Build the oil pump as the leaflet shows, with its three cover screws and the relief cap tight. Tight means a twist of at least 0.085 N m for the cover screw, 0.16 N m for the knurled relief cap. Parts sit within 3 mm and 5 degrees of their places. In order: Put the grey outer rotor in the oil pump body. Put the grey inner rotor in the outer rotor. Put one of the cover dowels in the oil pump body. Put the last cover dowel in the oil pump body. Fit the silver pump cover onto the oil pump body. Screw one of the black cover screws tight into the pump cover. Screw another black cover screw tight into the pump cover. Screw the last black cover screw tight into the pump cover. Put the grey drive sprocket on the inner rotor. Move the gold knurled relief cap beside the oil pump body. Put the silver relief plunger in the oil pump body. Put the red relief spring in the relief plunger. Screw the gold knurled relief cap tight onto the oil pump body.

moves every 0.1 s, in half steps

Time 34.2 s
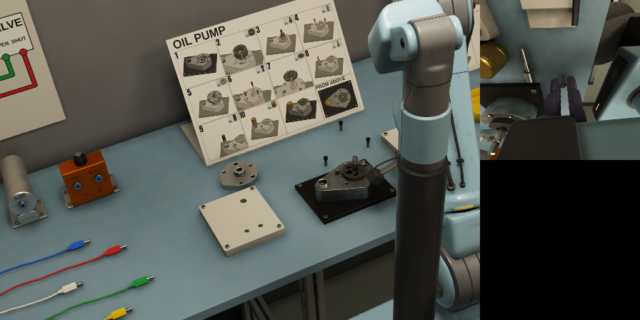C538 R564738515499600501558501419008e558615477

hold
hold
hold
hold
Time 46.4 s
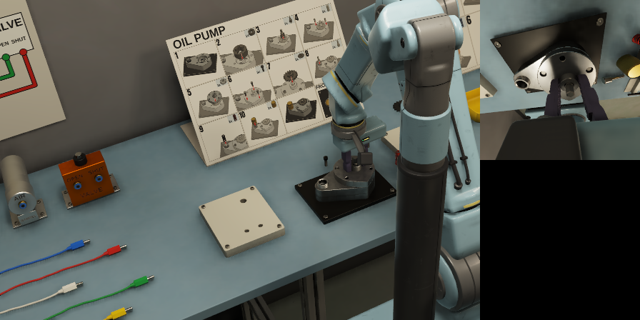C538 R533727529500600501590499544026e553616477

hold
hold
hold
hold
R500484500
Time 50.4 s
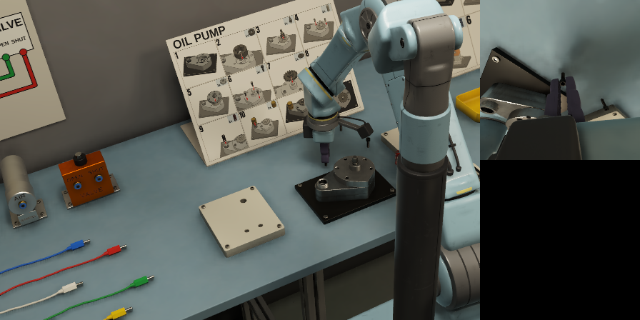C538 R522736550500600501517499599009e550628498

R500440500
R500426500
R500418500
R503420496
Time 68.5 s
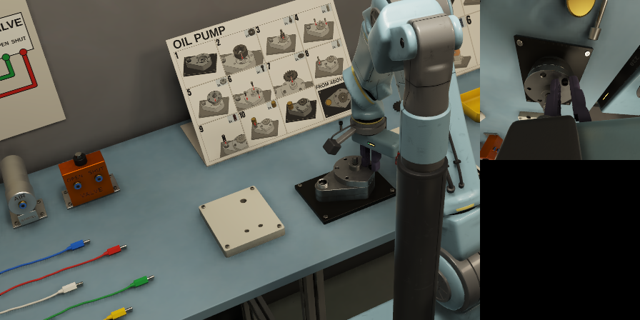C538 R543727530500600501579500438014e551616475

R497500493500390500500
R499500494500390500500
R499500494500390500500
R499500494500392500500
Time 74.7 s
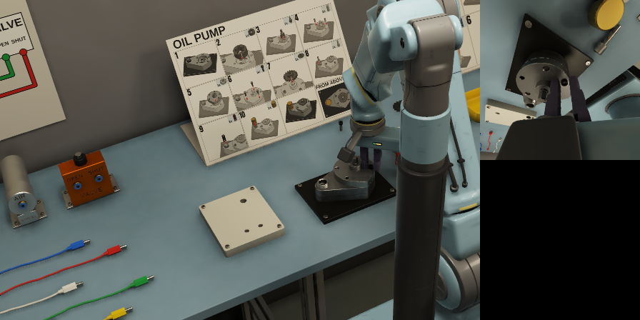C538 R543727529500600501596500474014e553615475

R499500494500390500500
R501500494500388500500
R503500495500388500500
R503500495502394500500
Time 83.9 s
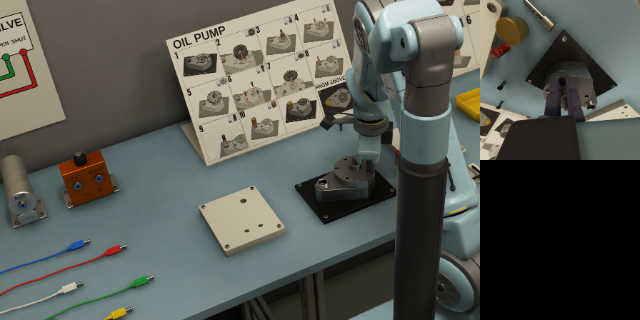C538 R544727529500600500478500402009e544617474

R504502501502616500500
R502502500502588500500
R502502502502542500500
hold
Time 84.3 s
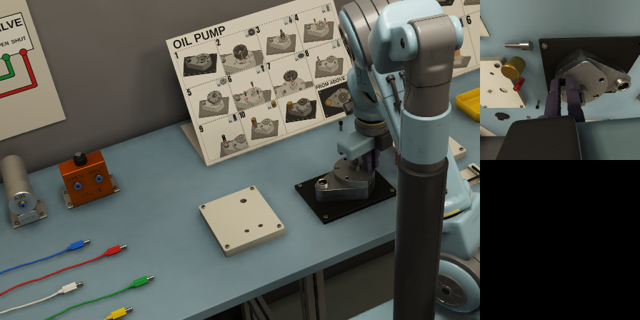C538 R545727529500600500418500443009e539618472

hold
R500502502500498500510
R499502504500498500505
hold
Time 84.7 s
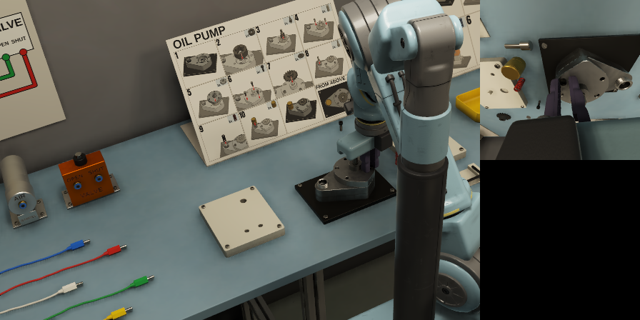C538 R545727529500600500418500443014e538618473

hold
R502498500500492500500
R500500502500450500500
R499500504500406500500
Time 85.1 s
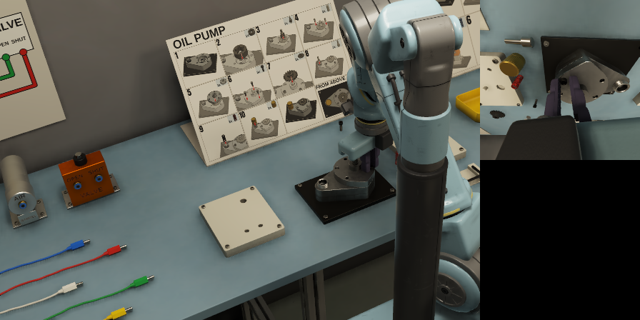C538 R545727530500600500428500431014e540618473

R497500504500386500500
R495500503500384500500
R494500501500384500500
R492500498500384500500
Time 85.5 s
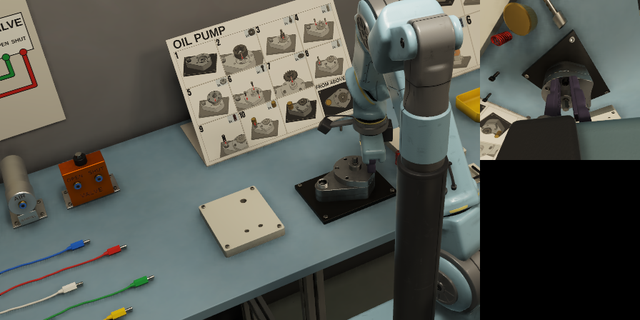C538 R544727530500600501508501400014e546616475

R493500496500384500500
R495500495500384500500
R497500495500388500500
R497500495500388500500
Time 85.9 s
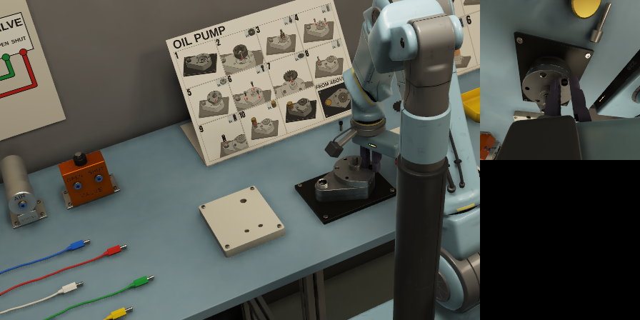C538 R543727529500600501576501435014e552616475

R497500493500390500500
R499500494500388500500
R501500494500388500500
R501500494500390500500
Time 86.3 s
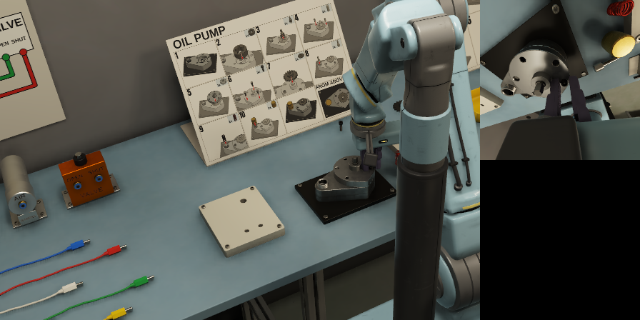C538 R543727528500600501597500525014e556615476

R501500494500392500500
R503500495500392500500
R505500495502396500500
R507498497502396500500
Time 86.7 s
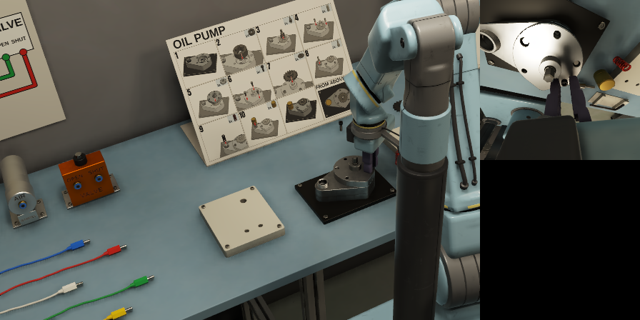C538 R543727527500600501548499588014e561615476

R506500499500394498500
R506500499500394498500
R506500501500394500500
R505500503500396500500
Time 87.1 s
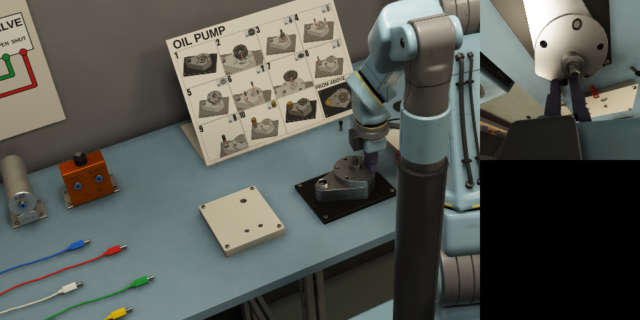C538 R545727527500600501469499595014e565615477

R505500503500400500486
R502500502500434500500
R500500502500480500500
R498500500500538500500
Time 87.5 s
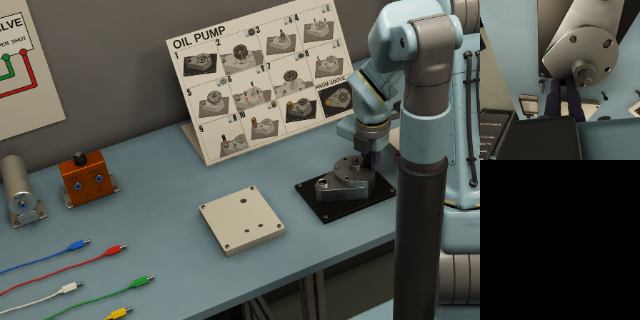C538 R545727528500600502428499570009e567615478

R496500499500584502500
R496500499500604502500
R496500499500606500500
R496500499500604500500
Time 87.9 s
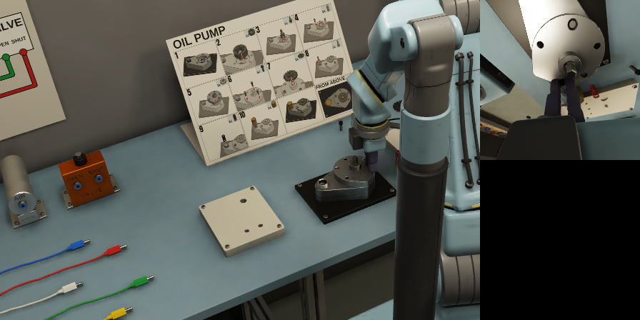C538 R544727527500600501491499600008e564615477

R496500501500606500500
R496500501500604500500
R496500501500604500500
R497500504500606500500
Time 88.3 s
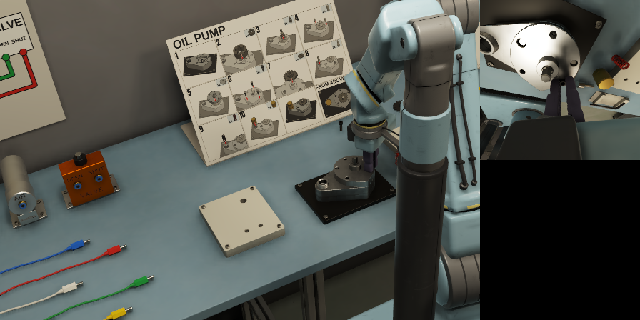C538 R543727528500600501566499575008e559615476

R497500504500608502500
R497500504500610502500
R499502504500612500500
R499502504498612500500
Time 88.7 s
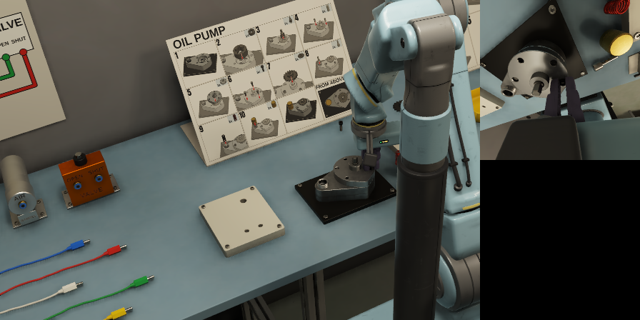C538 R543727528500600501600500501008e555615475

R501502504498612500500
R504500503500610500500
R504500501500610500500
R504502499500610500500
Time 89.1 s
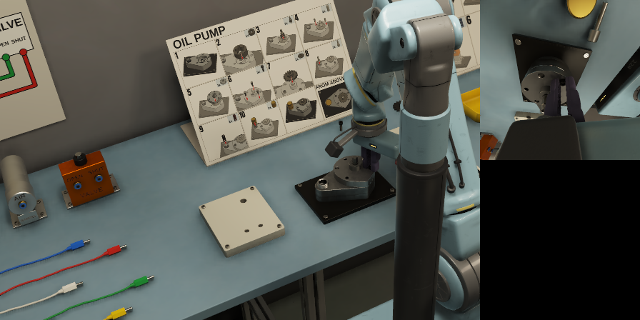C538 R543727529500600501567500426008e550616475

R504502499500612500500
R504502499500612500500
R505502497498614500500
R503502496498618500500
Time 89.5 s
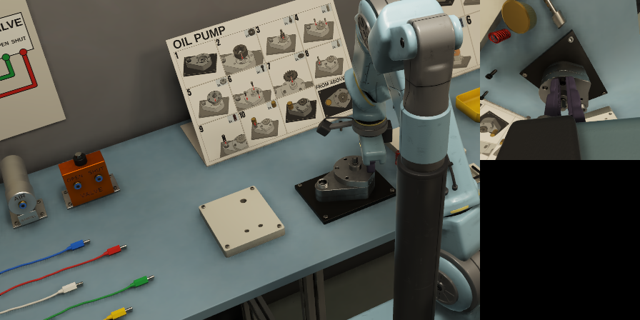C538 R544727529500600501488501401009e545616474

R503502495500618500500
R501502494500614500500
R501500496500588502500
R499500496500540502500
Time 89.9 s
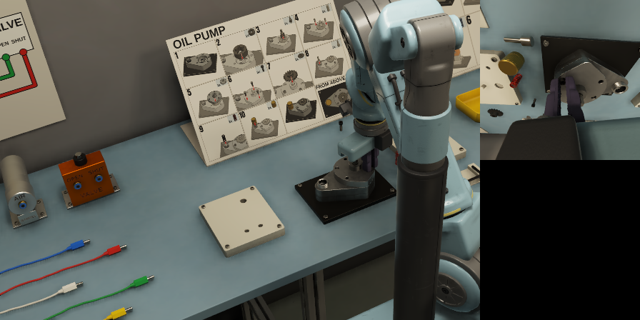C538 R545727529500600501420501440009e539618472

hold
hold
R500502498498500500510
R502502500498500500505
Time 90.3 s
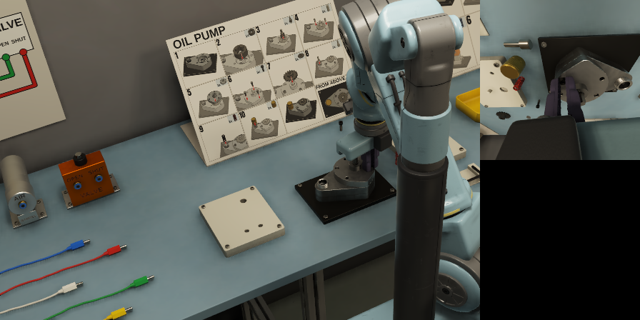C538 R545727529500600501418501443009e538618472

hold
R502500500
hold
hold
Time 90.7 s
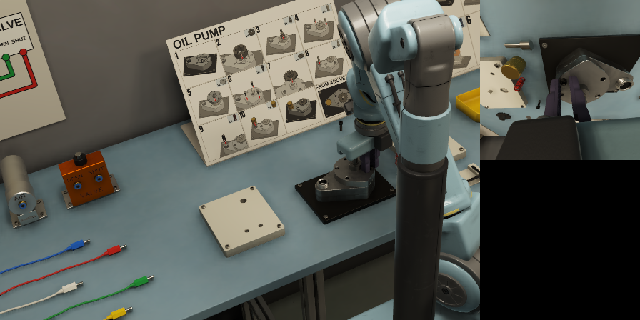C538 R545727529500600500418500443014e538618473

hold
hold
R500484500
R502468502500498500504
R501448506500488500500
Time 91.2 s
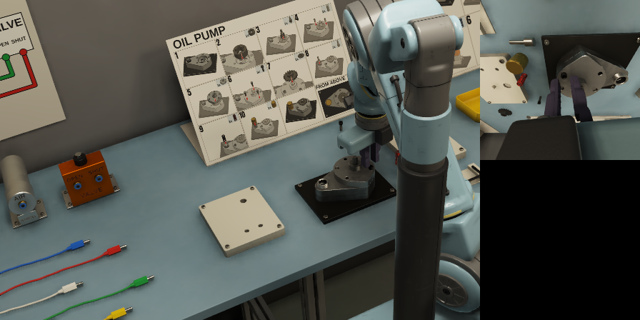C538 R545724530500600501418500442015e540617471

R499436514500472500500
R500450529500446500500
R500476541500424500500
R501494547498412500500
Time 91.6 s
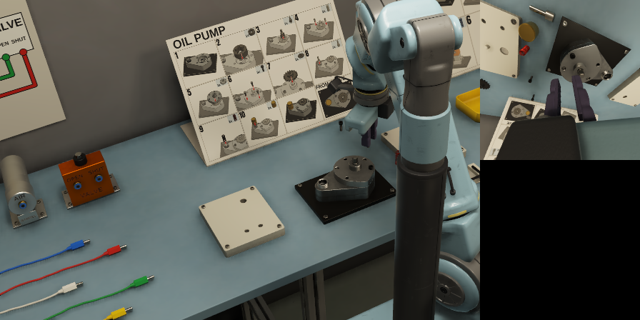C538 R545713537500600501454501411018e545615469

R500500549500406500500
R500502551500406500500
R500500551500402500500
R500500551500400500500
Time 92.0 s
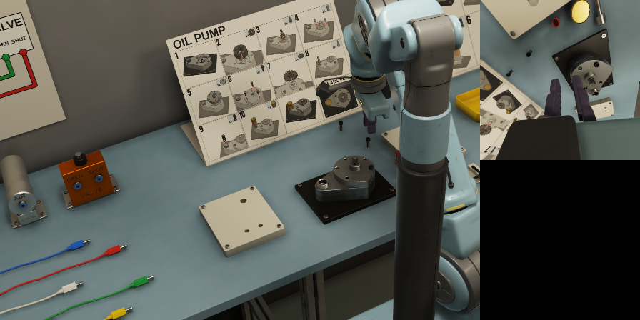C538 R546713548500600500526500403018e546618478

R500502551500400500500
R500500551500400500500
R500502551502402500500
R500510549502406500500
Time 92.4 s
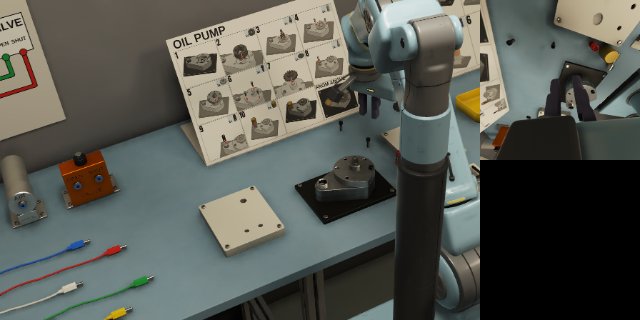C538 R546714559500600501585500447018e549621488

R500522543500414500500
R500540531500440500500
R501556515500472500500
R499564504500490500500
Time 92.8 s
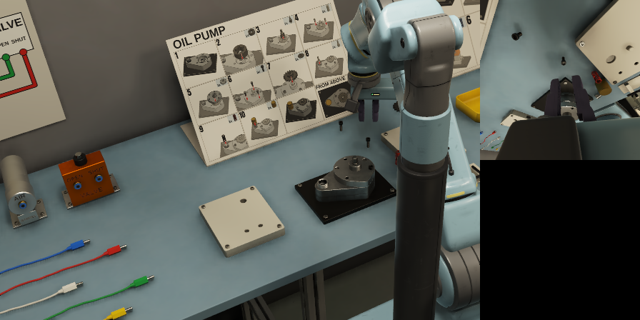C538 R546724565500600500598500483018e551627497

R500562500
R500550500
R500534500
R500516498
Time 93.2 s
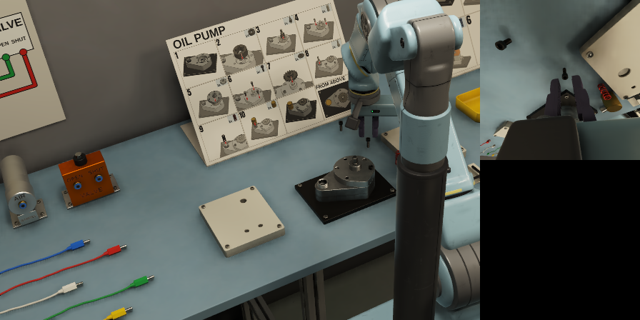C538 R546733565500600500599500483018e550631502

R500506498
hold
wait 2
R500504500
R502510502502498500500
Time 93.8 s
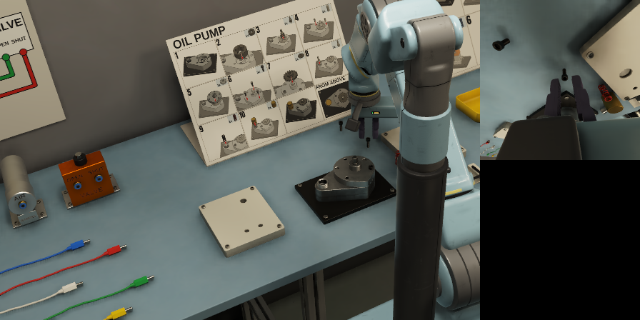C538 R546734565500600501599500483018e550631502

R502512500
R504510499500500500500
hold
hold
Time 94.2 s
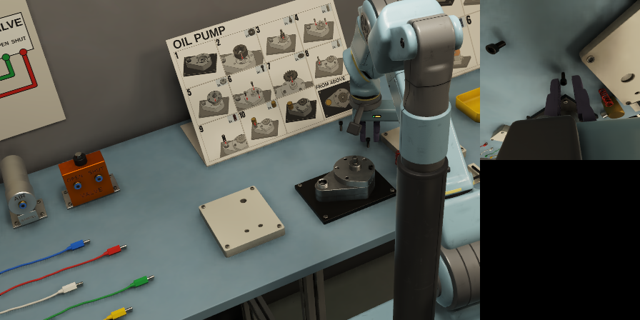C538 R546736565500600501599500483018e550632503

R500500500500500500482
hold
hold
hold
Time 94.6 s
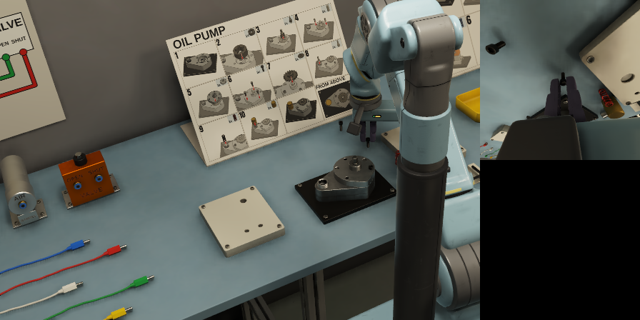C538 R546736565500600501599500483009e550632503

hold
hold
hold
hold
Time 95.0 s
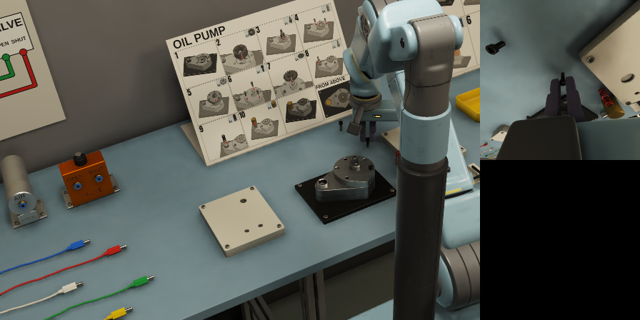C538 R546736565500600501599500483009e550632503

R500482500
R500462500
R500438500
R498424500500498500500
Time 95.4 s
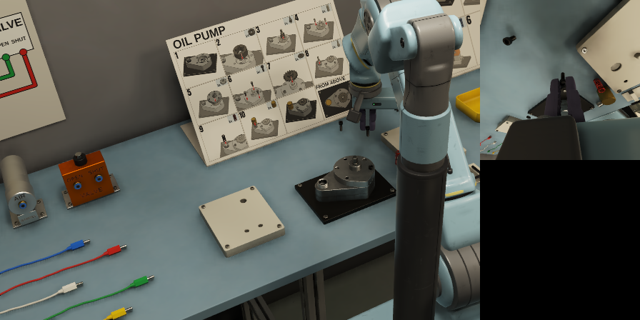C538 R546728565500600501599500483009e551628499

R496424491500482500500
R489432482500464500500
R484458468500440500500
R478484457500420500500
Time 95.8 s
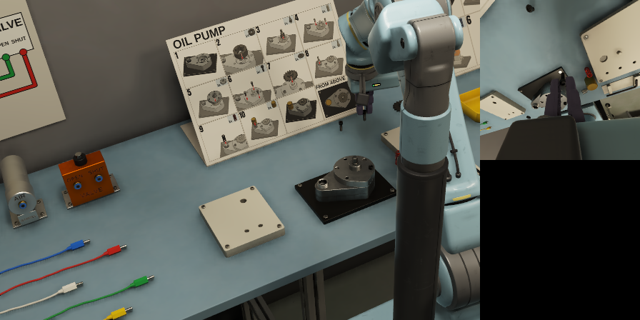C538 R544714559500600501598500519009e554622491

R475496450500408500500
R476500448500406500500
R474500448500404500500
R474500448500402498500
